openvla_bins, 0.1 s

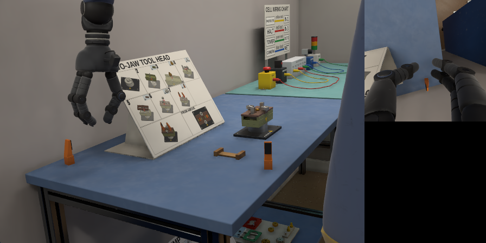R -212 -13 1013, -2 99 15, -76 8 -65, 30, tips 0 -27 176, 15 26 178, -15 25 178. Camera 1233, -7 -97 -25

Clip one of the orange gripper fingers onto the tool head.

116 129 132 127 122 127 50 128 128 128 128 128 128 128 128 128
